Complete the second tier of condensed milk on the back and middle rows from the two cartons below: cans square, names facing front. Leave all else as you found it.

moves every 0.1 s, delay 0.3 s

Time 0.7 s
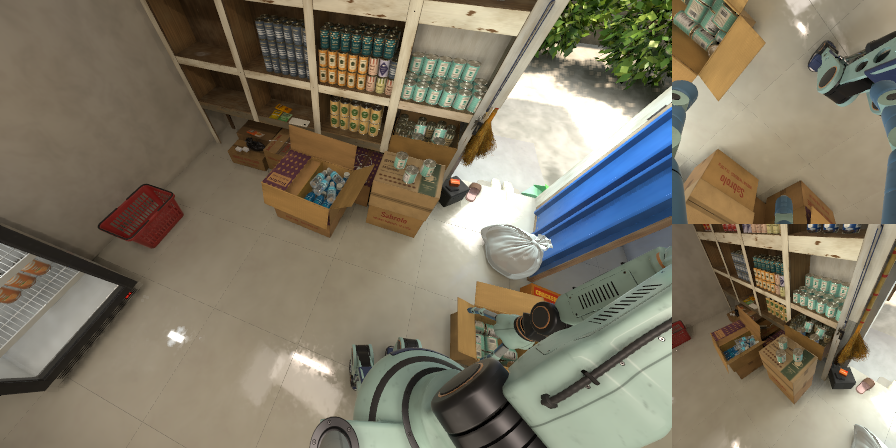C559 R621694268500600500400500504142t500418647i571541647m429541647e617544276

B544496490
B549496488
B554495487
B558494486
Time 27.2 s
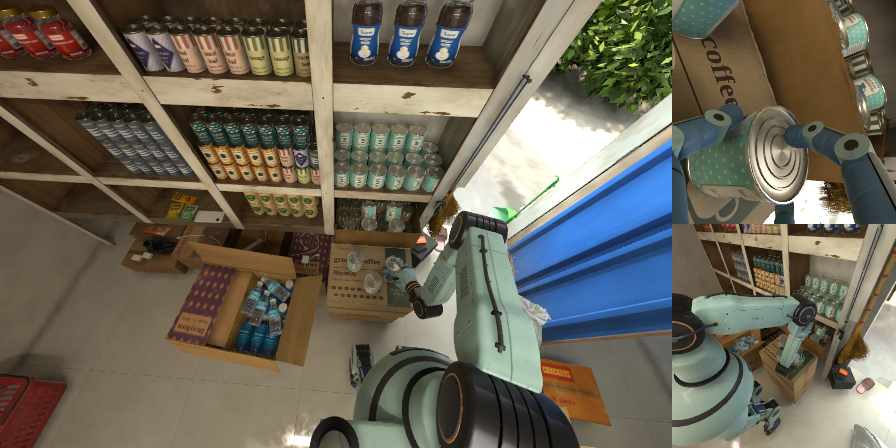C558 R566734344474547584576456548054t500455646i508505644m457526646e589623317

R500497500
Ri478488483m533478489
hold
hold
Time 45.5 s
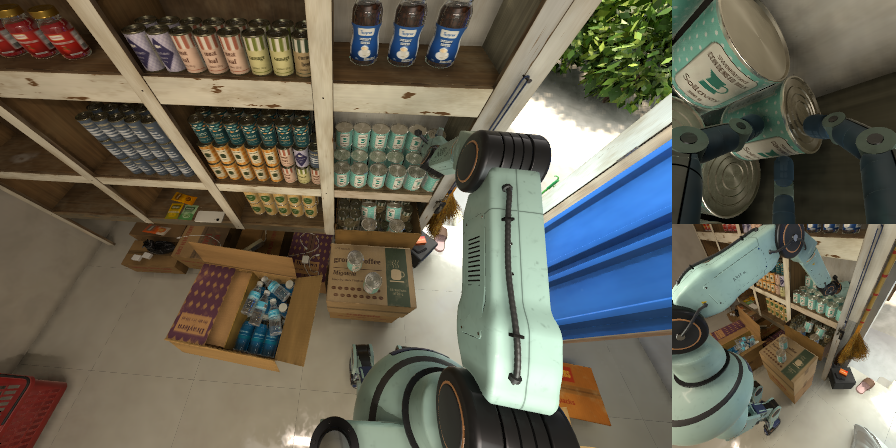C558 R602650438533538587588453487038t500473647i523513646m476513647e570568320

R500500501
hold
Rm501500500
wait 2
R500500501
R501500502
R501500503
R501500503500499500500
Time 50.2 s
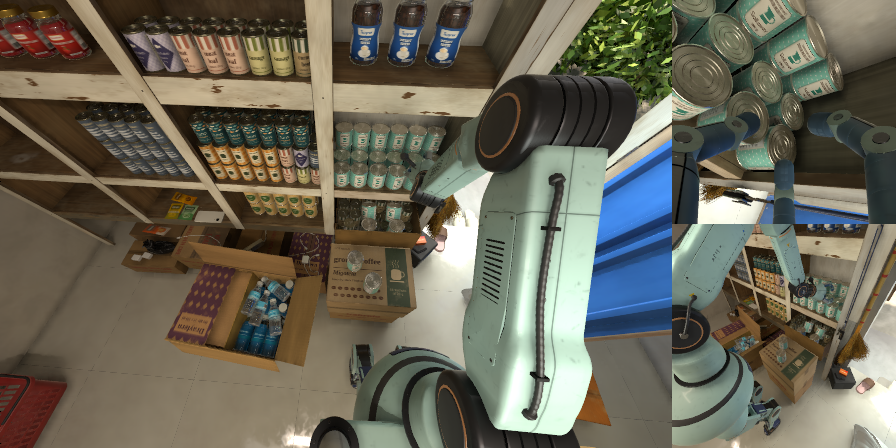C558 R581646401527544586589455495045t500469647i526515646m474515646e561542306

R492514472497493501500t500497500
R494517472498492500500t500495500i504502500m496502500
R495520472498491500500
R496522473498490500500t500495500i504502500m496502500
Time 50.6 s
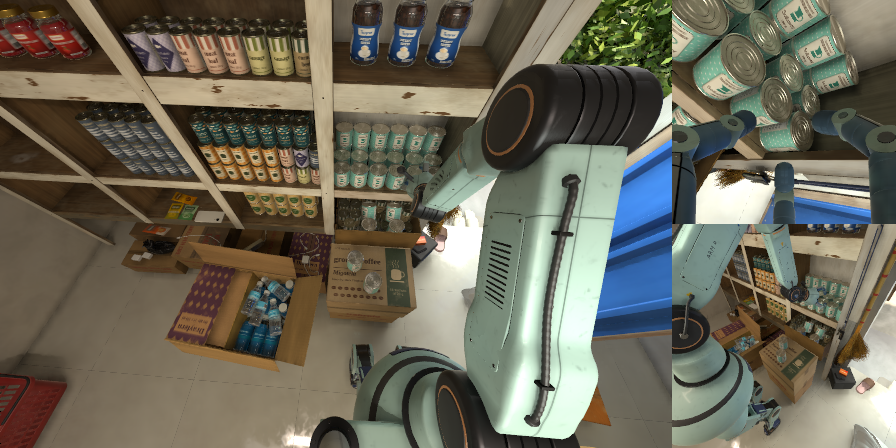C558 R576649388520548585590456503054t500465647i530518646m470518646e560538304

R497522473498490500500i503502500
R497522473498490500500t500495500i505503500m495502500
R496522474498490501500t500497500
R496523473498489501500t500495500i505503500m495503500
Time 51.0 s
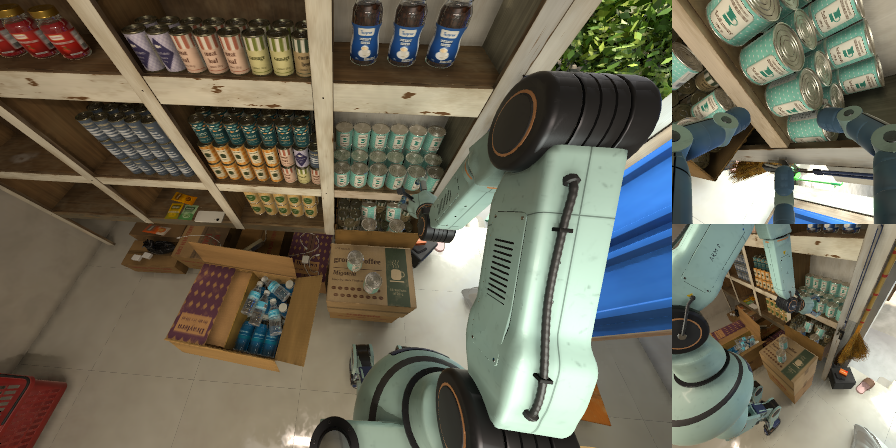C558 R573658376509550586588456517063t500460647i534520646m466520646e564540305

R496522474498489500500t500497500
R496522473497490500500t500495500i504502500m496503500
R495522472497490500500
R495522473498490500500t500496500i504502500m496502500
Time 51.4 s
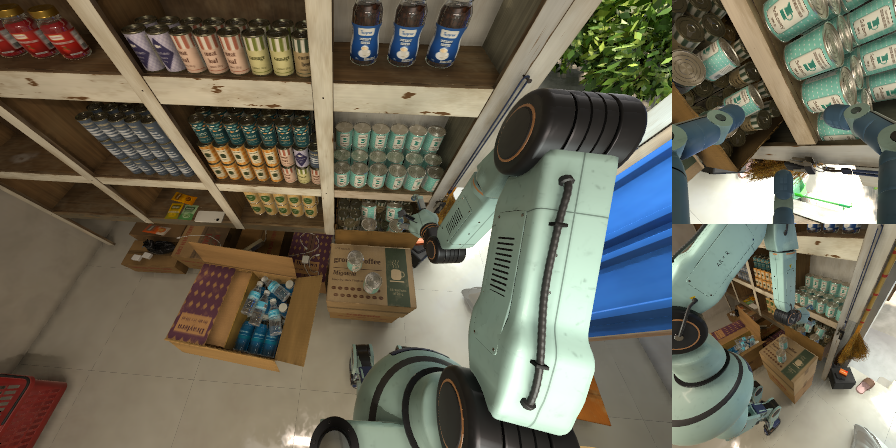C558 R571667364495553585585457531074t500455647i539523646m461522646e571547309

R495523475499490500500t500497500
R494525475499490501500t500496500i504502500m496502500
R492527475500490501500
R491530475500489501500t500497500i503502500m497502500
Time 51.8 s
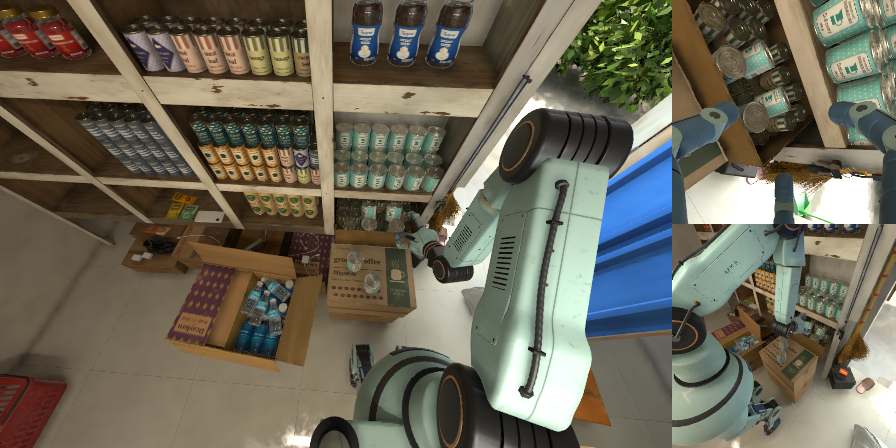C558 R569677352483556581579458545083t500450647i543525646m457525646e579555312

R489531476501489501500
R488531477502489501500t500498500i502502500m498502500
R487532477502489501500t500498500
R487534478502489502500t500497500i502501500m498501500
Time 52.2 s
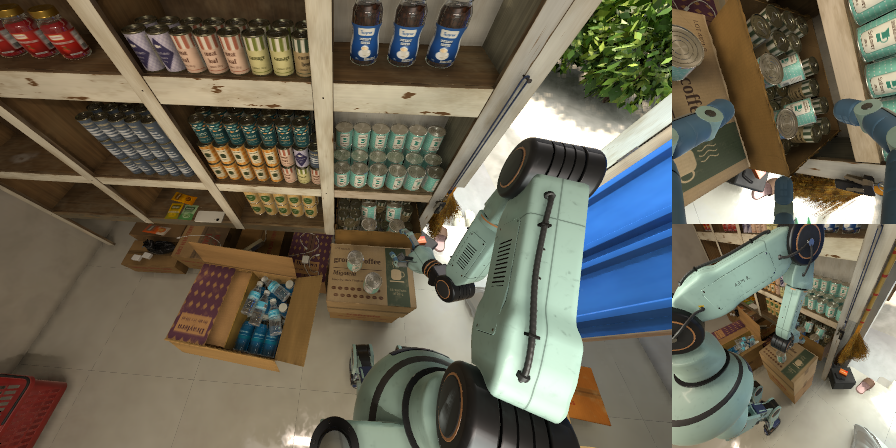C558 R565689341470555578571459557091t500447647i546527646m454526647e588569315

R487534478502490502500t500498500
R487534478502490502500t500498500i502501500m498501500
R487534479502489501500
R487533480502490501500t500498500i502501500m498501500
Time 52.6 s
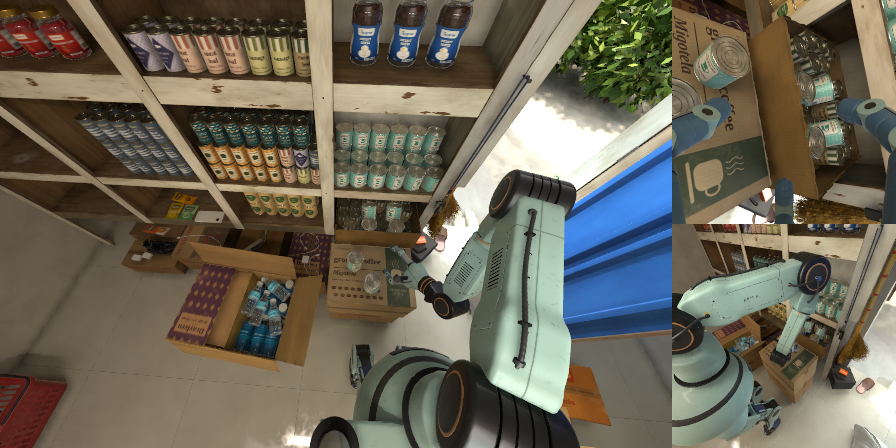C558 R559704331457552574562458566095t500444647i548528646m452528647e596588316

R488531483502491501500
R489528487501493501500
R490524492501495501500
R490521497501496500500
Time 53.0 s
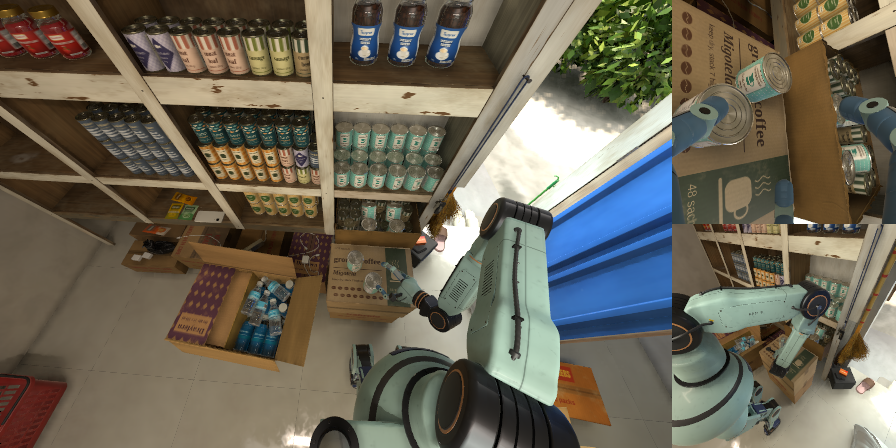C558 R552718322445548568553456573099t500442647i550529647m450529647e601607314

R491518502
R492515505499499500500
R492513507
R492512508500500500500
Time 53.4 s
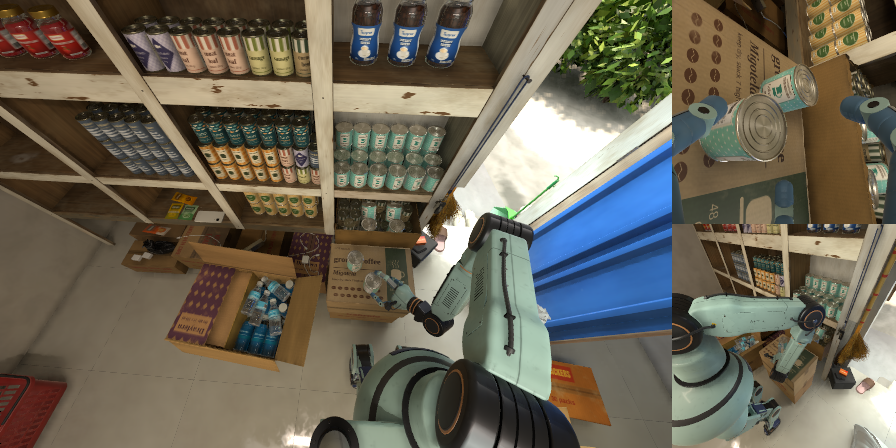C558 R548728319440547565548455576100t500441647i550529647m450529647e599620313

R493512507
R493511506t500501500
R495509506
R496507504
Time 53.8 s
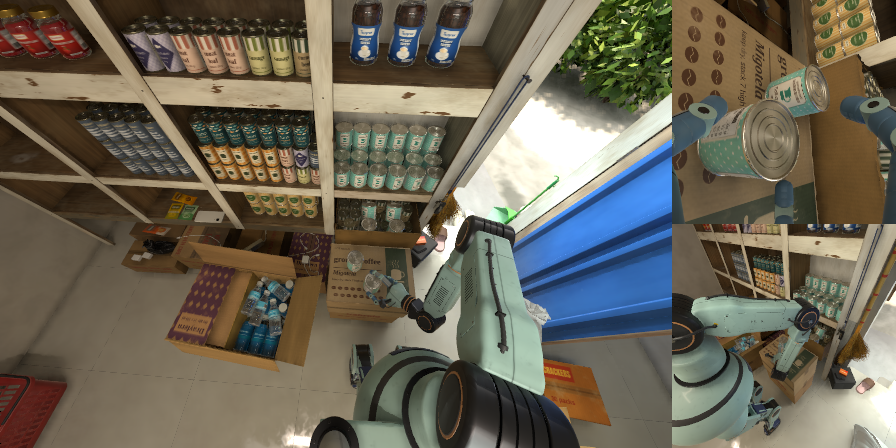C558 R544734322439547565547456576100t500441647i550529647m450529647e594624314

R497505503
hold
R500501501
Rt500504500i496497500m504497500
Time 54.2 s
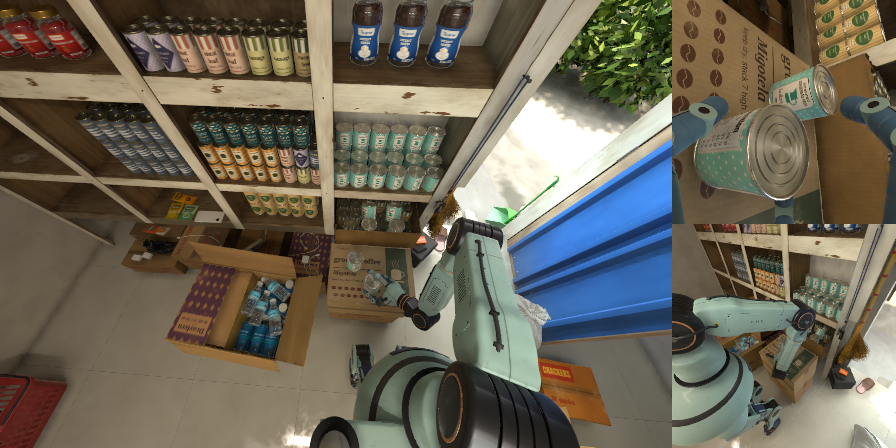C558 R542738324440547565547456576100t500442647i550529647m450529647e589628315

hold
Rt500504500i495497500m504498500
Ri495498500m505498500
Ri495498500m505498500
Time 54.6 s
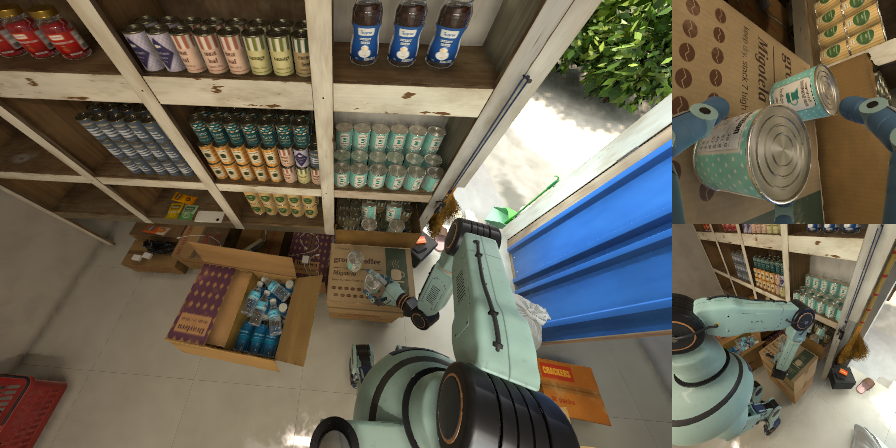C558 R542738325440547565547456576096t500444647i549528646m451528647e588628315

Rt500502500i496498500m501500500
Rt500497500i496497500
Ri496497500m499500500
Ri496497500
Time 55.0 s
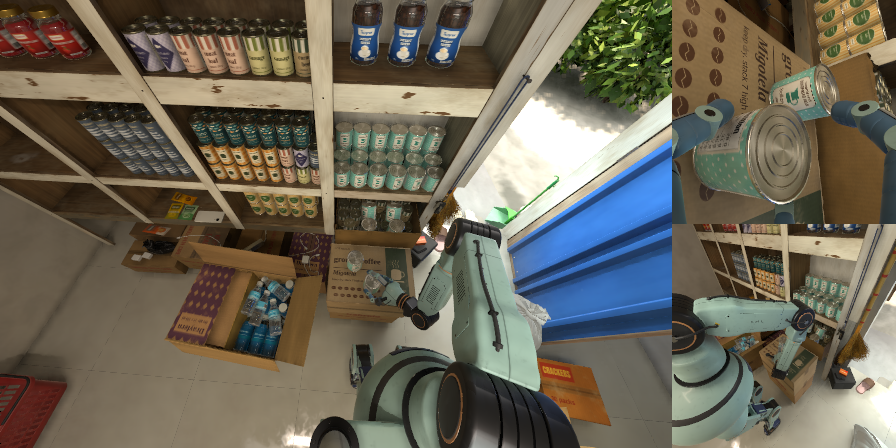C558 R542738325440547565547456576087t500447647i543525646m455526647e588628315

Ri496498500
Ri496498500
Ri496498500
Ri496498500
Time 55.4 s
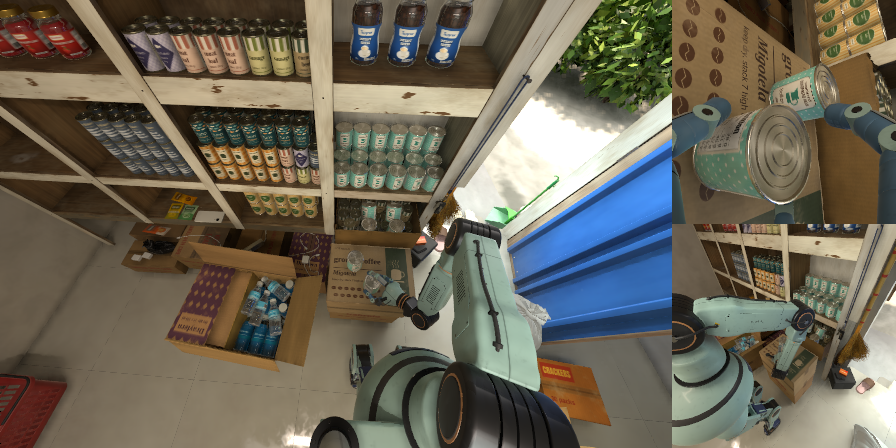C558 R542738325440547565547456576086t500444647i539522647m454527647e588628315

Ri496498500
Ri496498500
Ri496498500
Ri496497500
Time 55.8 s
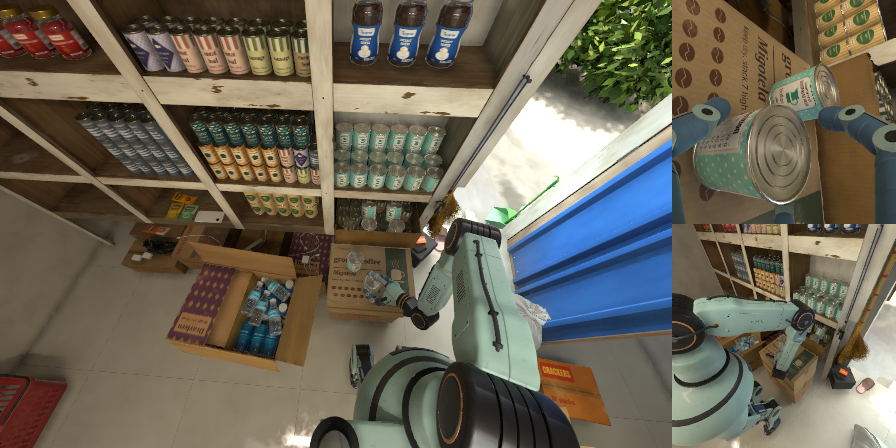C558 R542738325440547565547456576083t500444647i534520647m454527647e588628315

Ri496497500
Ri496498500
Ri496498500
Ri496498500
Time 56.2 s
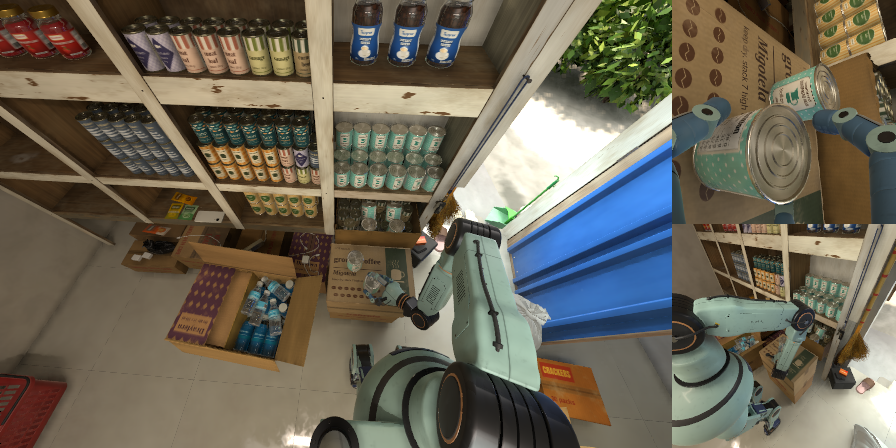C558 R542738325440547565547456576079t500444647i529517647m454527647e588628315

Ri496498500
Ri496498500
Ri496498500
Ri496497500
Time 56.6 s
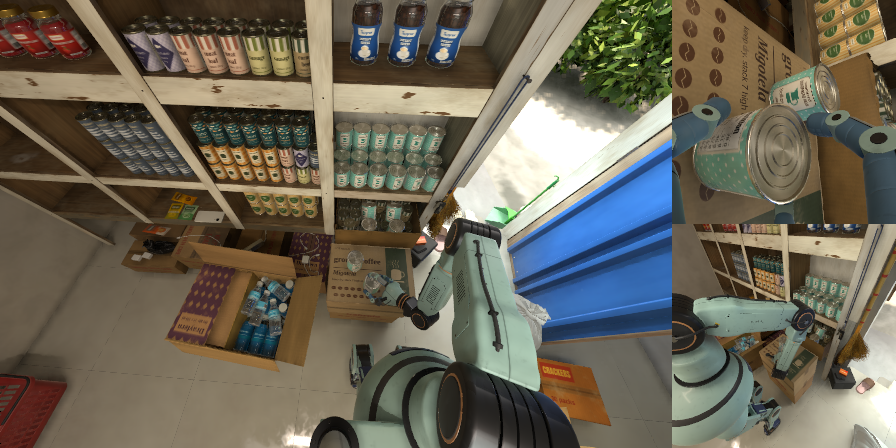C558 R542738325440547565547456576076t500444647i525514647m454527647e588628315

Ri496497500
Ri496497500
Ri495498500
Ri495498500
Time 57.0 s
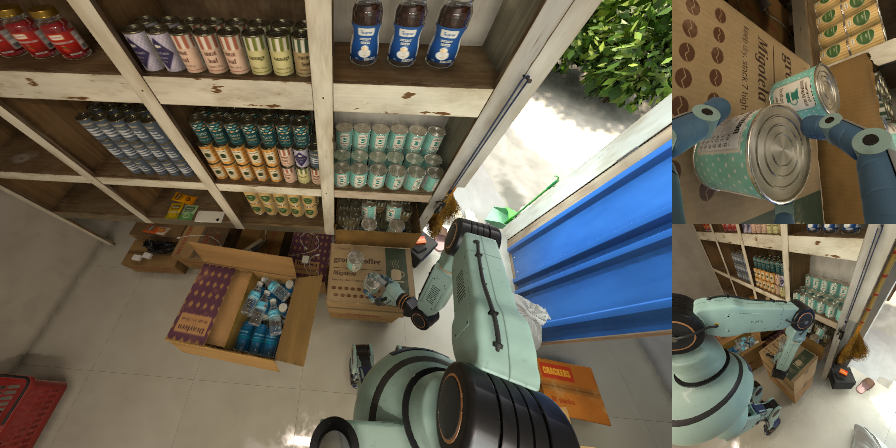C558 R542738325440547565547456576072t500444647i520512647m454527647e588628315

Ri495498500
Ri495497500
Ri495497500
Rt500503500i497498498m503498500
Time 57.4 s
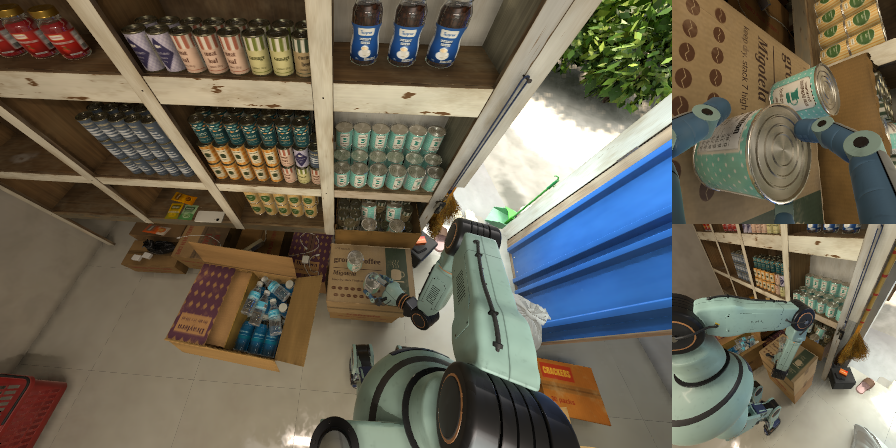C558 R542738325440547565547456576068t500444647i515509647m454527647e588628315

Rt500512499i488493492m515492498
Rt500522497i478487483m527485494
Rt500526495i471484477m535480490
Rm533481490
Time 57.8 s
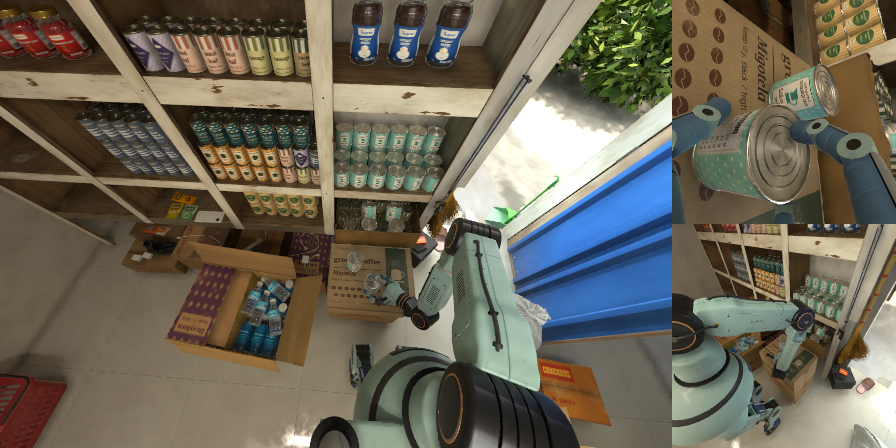C558 R542738325440547565547456576064t500446647i512507647m455526647e588628315

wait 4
R499499500
R499497499
R500496499
R500494500i474487480
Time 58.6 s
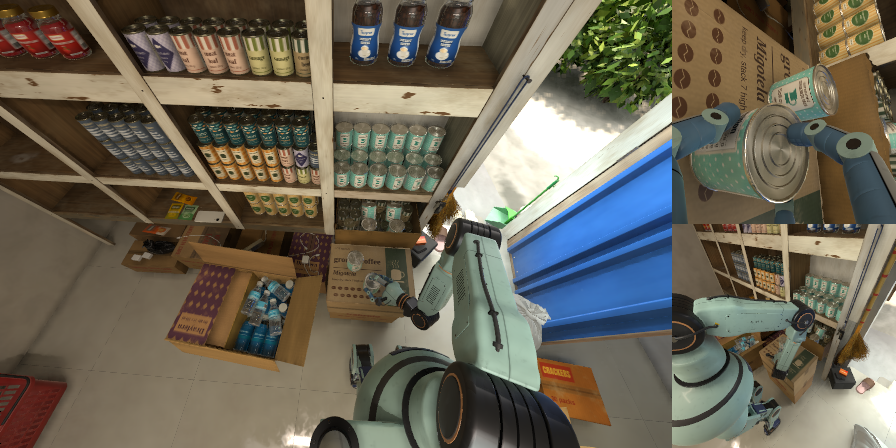C558 R542738325440546565548456576056t500452646i510505645m458525646e589628315

R500492500
R500491500t500523495i480489484m532480489
R500491500
R500492500
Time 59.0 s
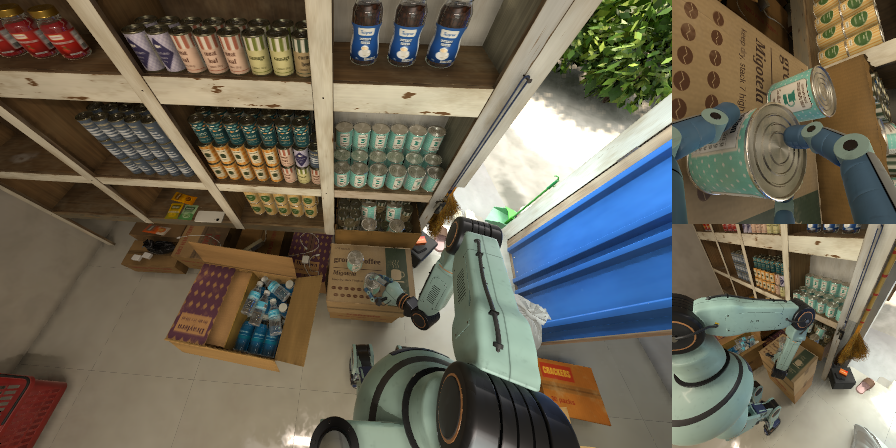C558 R542736325440547565547456576052t500452646i506503643m459525646e589627316

R501494500
R501496500
R500497499i481490485m532479489
hold
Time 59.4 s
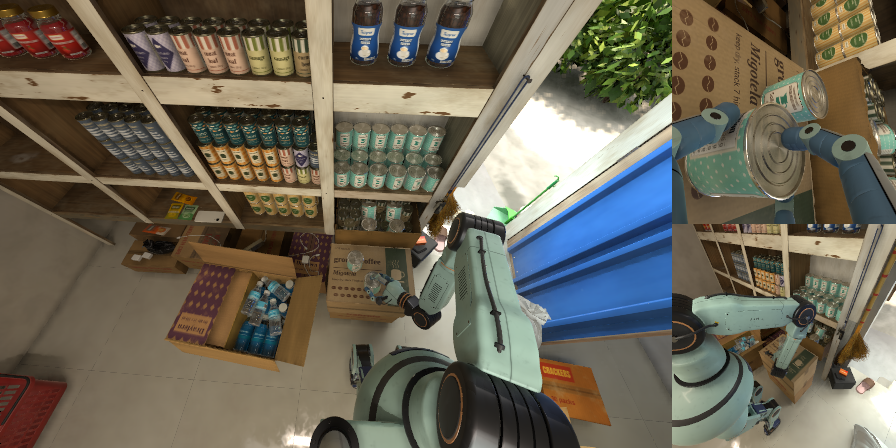C558 R542733325440547565547456576052t500452646i505503643m459524646e589624317

R500499500
hold
Ri482490486m531478489
R500498500
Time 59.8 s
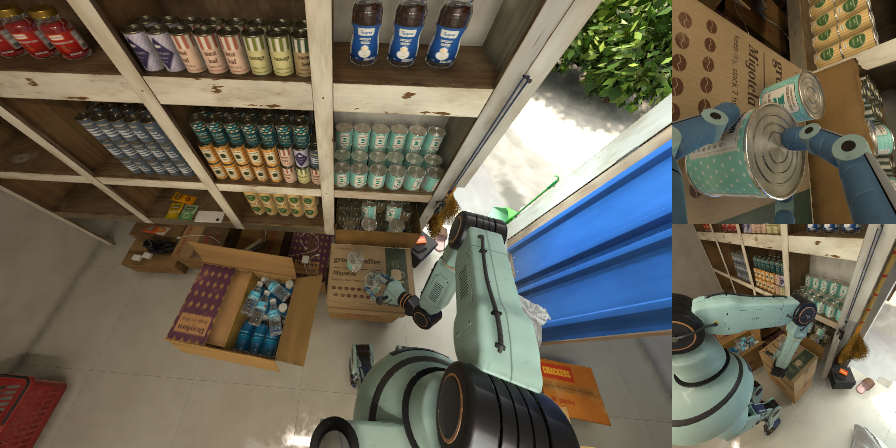C558 R542732325440547565547456576052t500452646i505503643m459524646e589623317

R500496500
R500493499
R500488499
R501482500t500524495i483490488m531478489
R501476501500501500500
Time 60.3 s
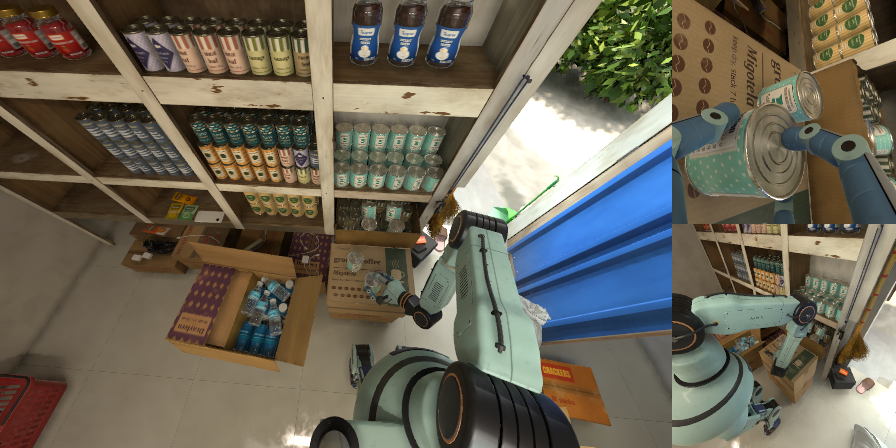C558 R542731325440547565547456576052t500452646i505503643m458524646e589622317

R502471503500502500500
R503467505500504500500
R504467507501507501500
R507468510502510501500
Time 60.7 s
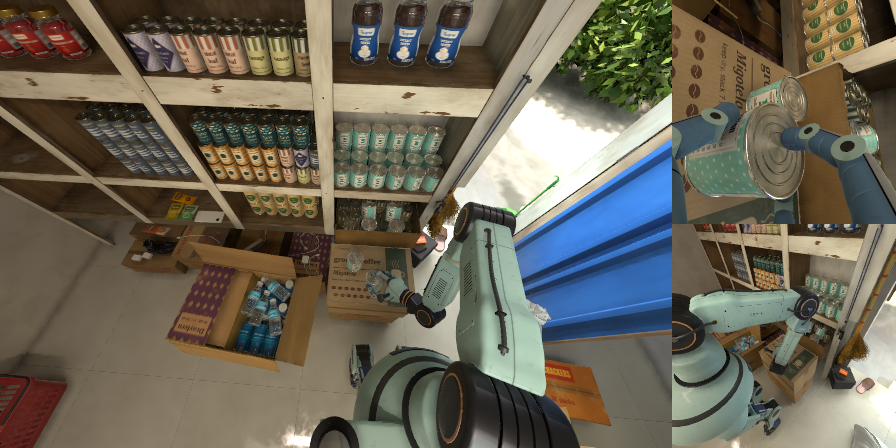C558 R542722325441547565548456576052t500452646i505503643m458524646e590616318

R509470513502511501500i484491488m531477489
R510471515502513501500
R510473516502515501500
R510474517502515500500
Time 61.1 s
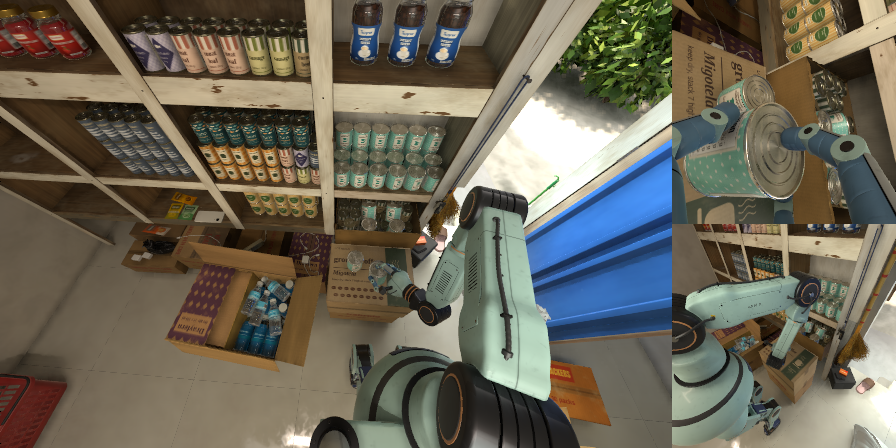C558 R545709329448546572557455569052t500452646i505503643m458524646e588604320

R510474517502515500500i485491489m531477488
R511474517502516501500
R511474517503516501500
R510473517503516501500t499525494i486492490
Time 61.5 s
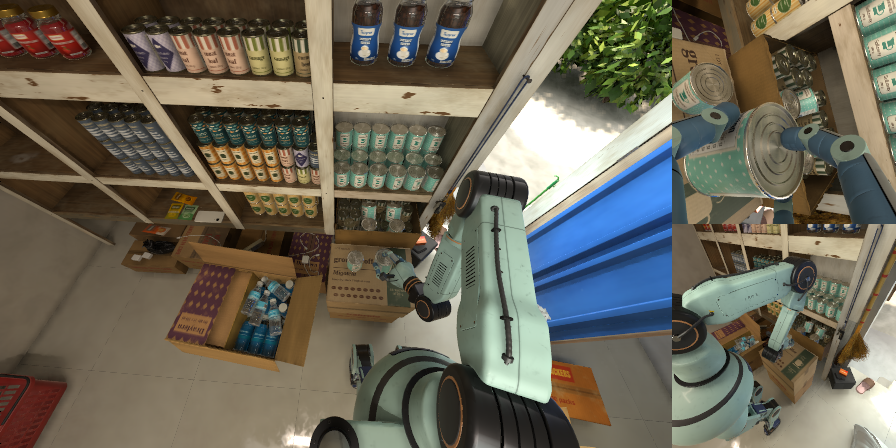C558 R550697336465544583570454554052t500452646i505503643m458523646e582593322

R510473517502516501500
R511473517502515501500
R511473518502516500500
R511474518502516500500i487492491m531476488
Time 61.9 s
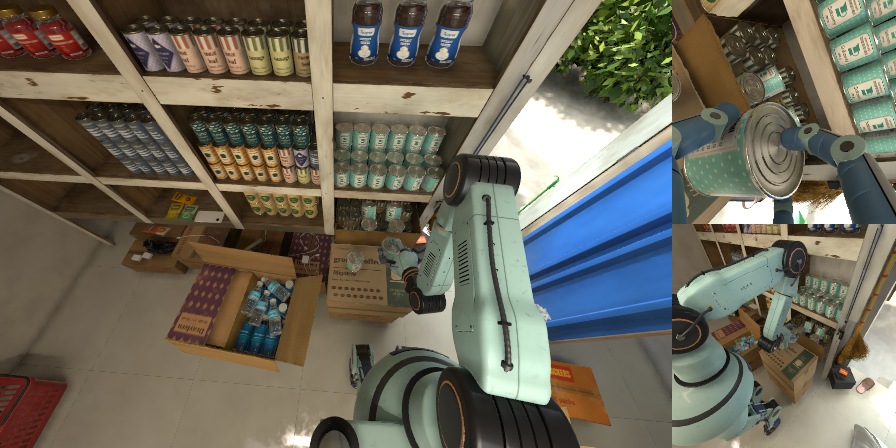C558 R555686344484540590581454535052t500452646i505503643m458523646e571583323

R510474519502516501500
R510473522502516501500
R509473524501515500500t499525494i488493492
R508474526501515500500
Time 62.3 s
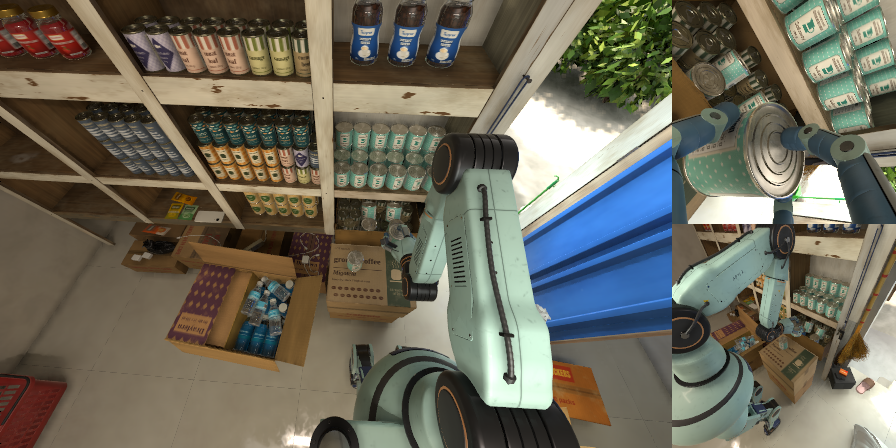C558 R561674352505538592587454514052t500452646i505503643m458523646e560570321

R508475528501515500500
R508474530500515500500
R507474530500515500500t499526494i489493493m532476487
R506473531500515500500
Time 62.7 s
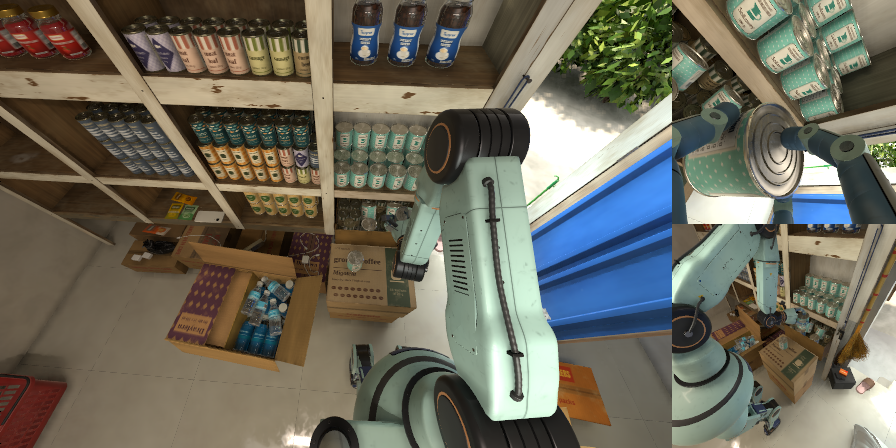C558 R565663362525536590589454494052t500452646i505503643m458523646e551556315

R505475529500513500500
R503484518500508501500
Rt499526494i490494493
hold
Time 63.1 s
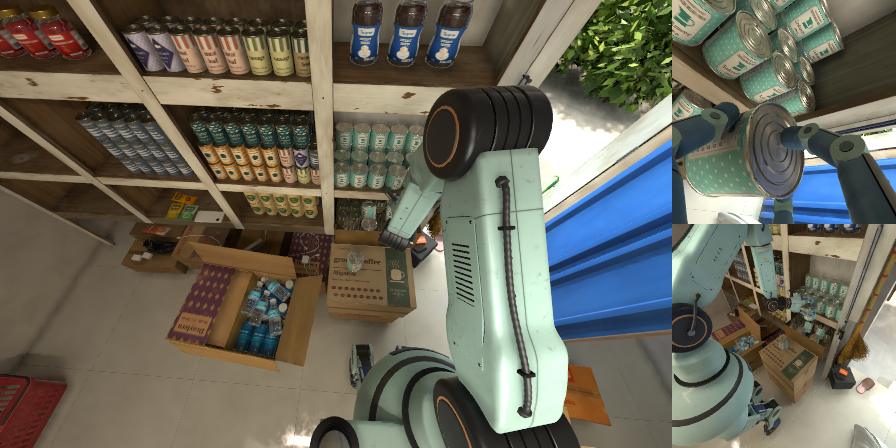C558 R569653375544536582585454475052t500452646i505502644m458523646e546545309

hold
R503490513500506500500
R506481525500511500500t499526493i491494494m532475486
R508479530500511500500
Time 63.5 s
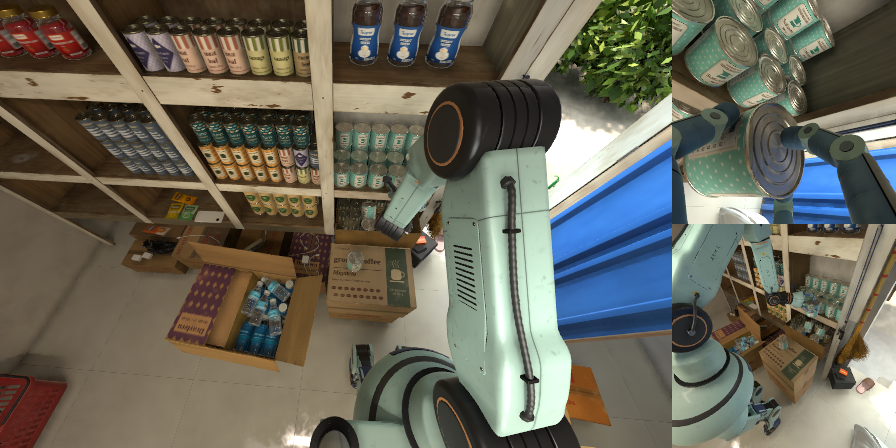C558 R570650378548536580584454471052t500452646i505503644m458523646e545543307

R508483529500510500500
R509488527501508500500
R510492525501506500500t499527494i492495495m531475487
R512496524500504500500
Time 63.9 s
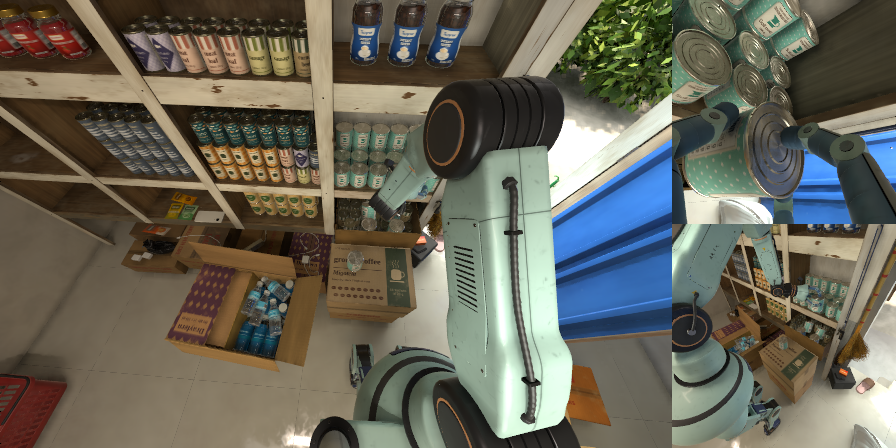C558 R573644388558537572579454459052t500451646i506502644m459523646e545542306

R513499524500502500500
R513501523500501500500
R513501523500501500500
R513502523t499526494i493496496m531474487
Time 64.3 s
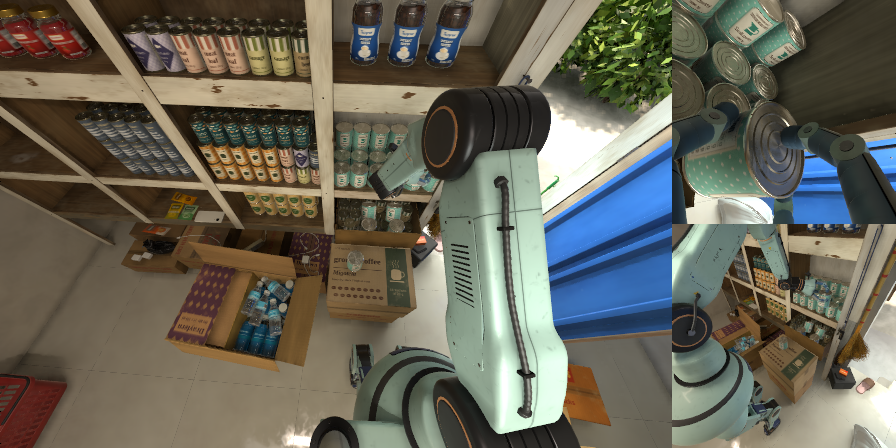C558 R578641399564536567575454453052t500451646i506502644m459523646e546545309

R513501522501501500500
R513501521
R512501519
R512501517500500500500
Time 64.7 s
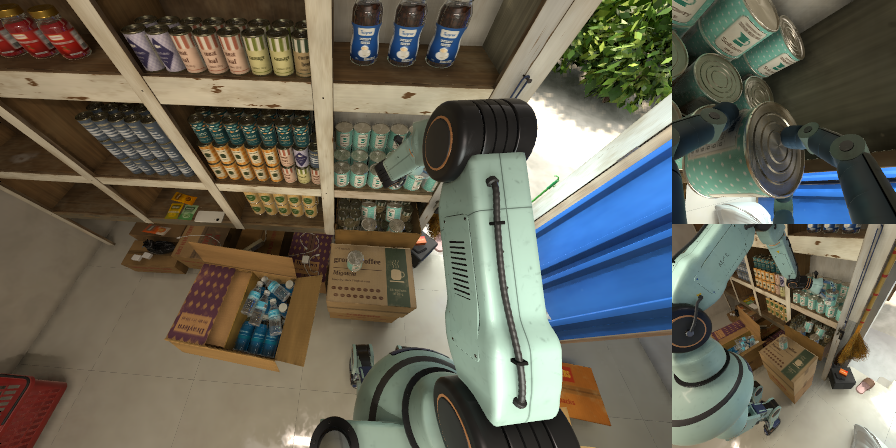C558 R584642409566537566574454451052t500451646i506502644m459523646e549551313

R513501515
R513501514
R513501512
R513500511
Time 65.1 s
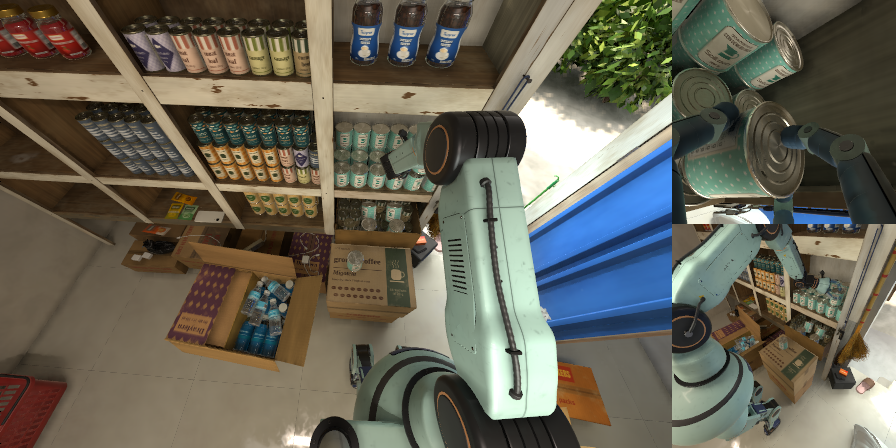C558 R589643417567536565574454450052t500451646i506502644m459523646e551557316

R513501511
R513501511
R513499511
R512500510
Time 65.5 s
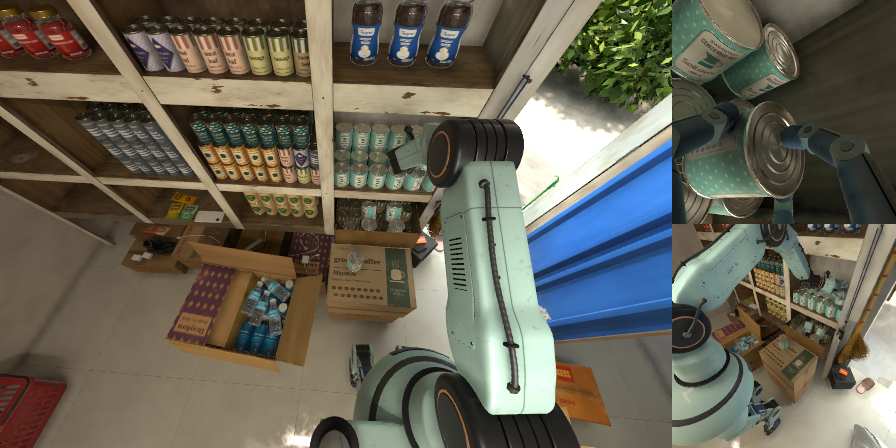C558 R595644423566536565574454450052t500451646i506502644m459523646e554561318

R511500509t499526494m530473486
R509499507
R507499505
R504499504
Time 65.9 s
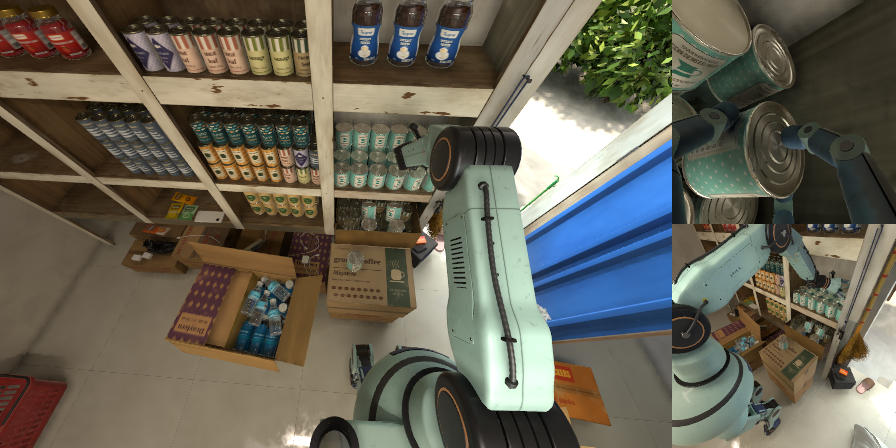C558 R601645428566536565574454450052t500451646i506502644m459523646e557566320

R502499502
hold
R500498500
hold
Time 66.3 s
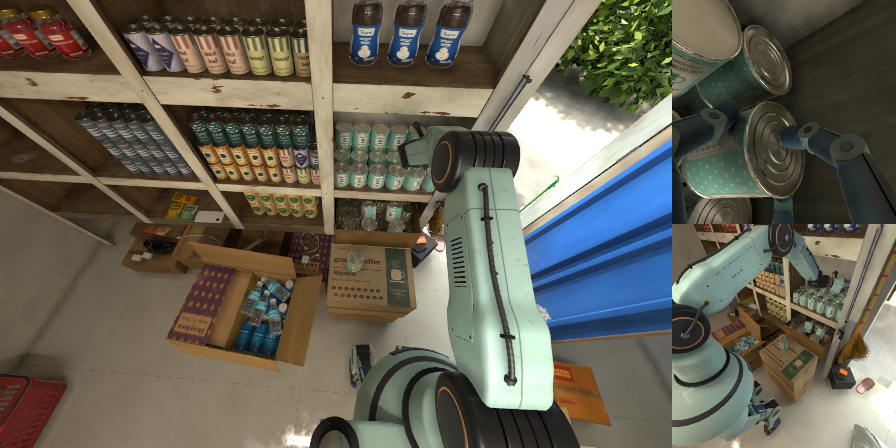C558 R604645430566536565574454450052t500451646i506502644m459523646e559568321

hold
R501499500
R502500501
R504500503
R505501504
R505501504
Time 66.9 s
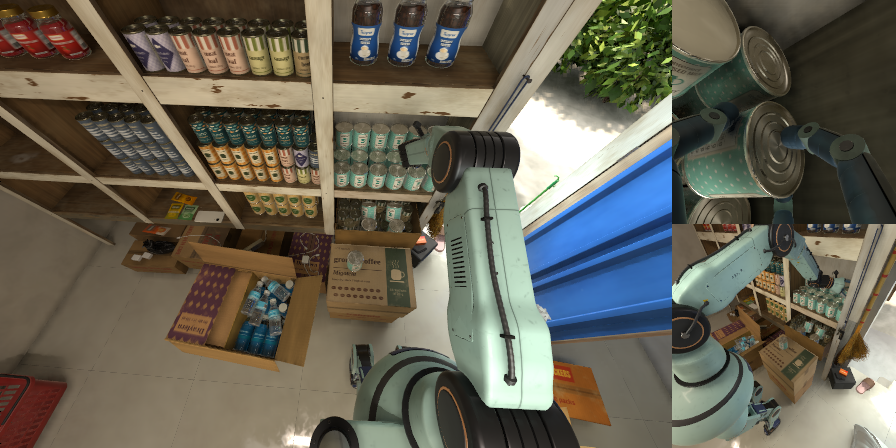C558 R604645430566536566574454450052t500451646i506502644m459523646e559568321

R504502504
R502502503
R501503501
R501503500
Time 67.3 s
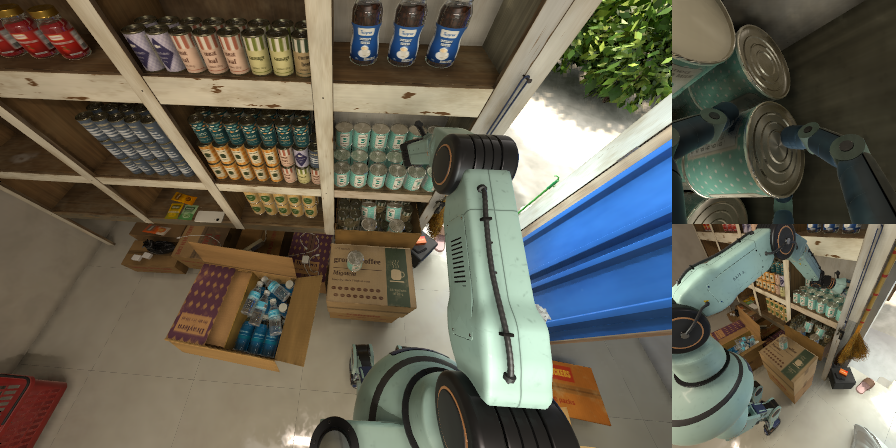C558 R606645432566536566574454450052t500451646i506502644m459523646e560571321

R501503499t499526494i494496496m529473487
R500503499
R500503500t499525494
Rt499525494m530472486
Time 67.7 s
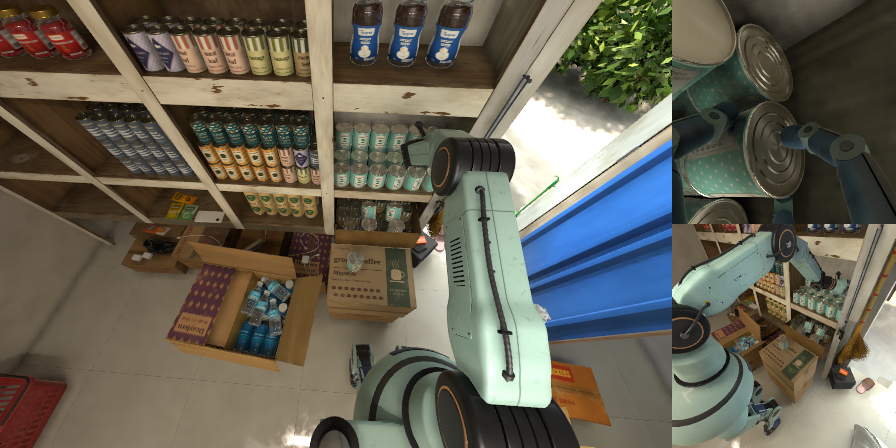C558 R607646433566536566574454450052t500451646i506502644m459523646e561572322

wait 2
R500503500t499513498i496498498m516487496
Rt500501500i499500500m500500501
Rt500498500i502501500m498501500
Rt500496500i503502500m496501500
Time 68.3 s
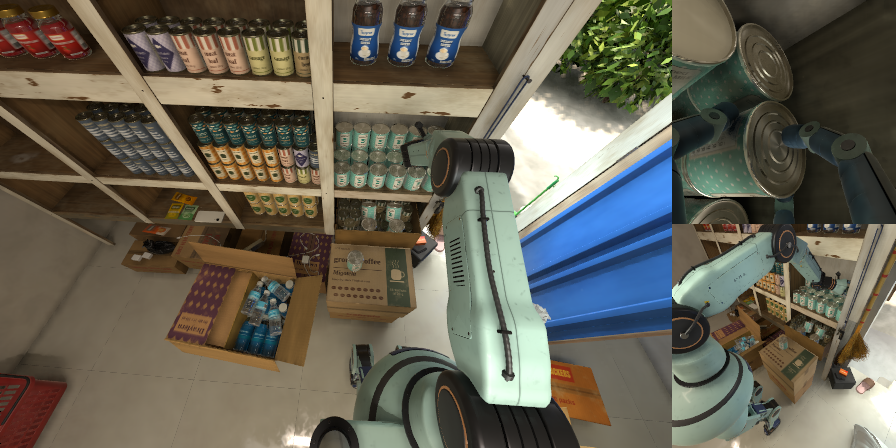C558 R607647433566536566574455450053t500451646i507503644m460524646e561573322

R501503500t500490500i515509501m491503500
Rt500484500i531519501m486507500
Rt500491500i541525500m492504500
Rt500501500i527516500
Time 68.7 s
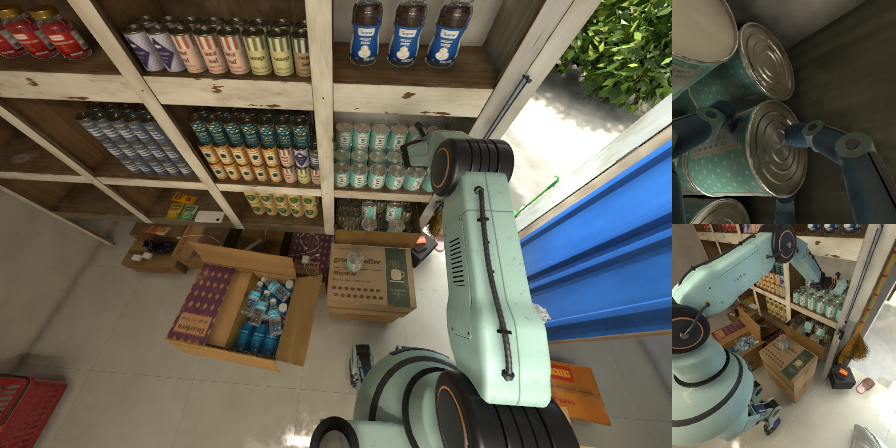C558 R607647433566536566574455450060t500448646i510505644m457526646e561573322

Rt500508500i512507500m496504500
Rt500508501m496505500
Rm495506500
Rt500502500
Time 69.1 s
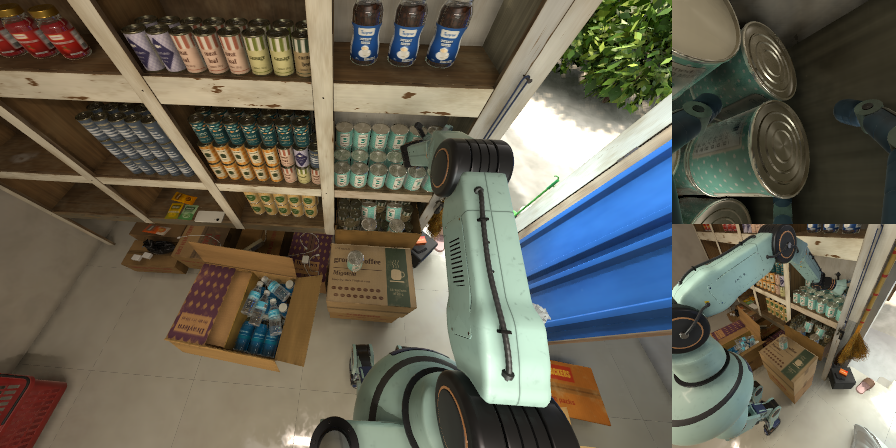C558 R607648433566536566574454450099t500439646i547527646m450527647e561573322

Rm494506500
Rm494507500
Rm494507499
Rm494508499
hold
R501500499m493509498
R501500498
R499499497
R497499495m494508499
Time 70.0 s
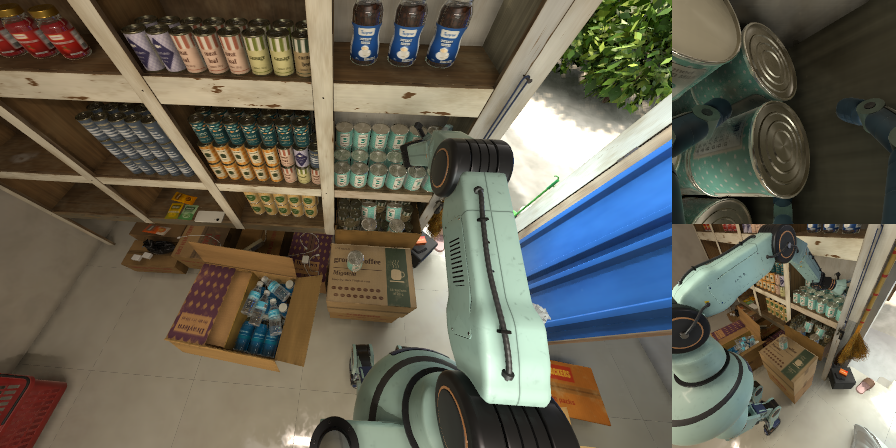C558 R606647433566536566574455450096t500445646i548527646m449528647e561573322

R495499494m495508499
R493499493
R491498492m498503499
R489497491m504496501
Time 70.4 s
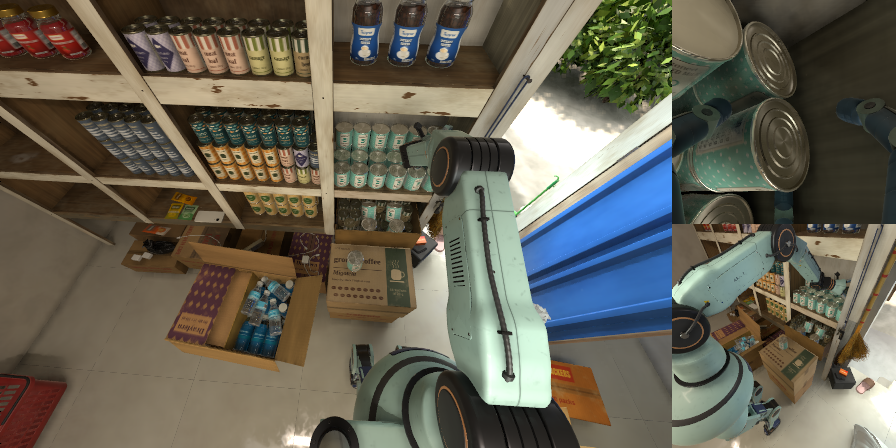C558 R605647432566536566574455450099t500445646i548527646m446532646e560572322

R488498490m508492501
R487498489m509492501
R485497488
R483496486
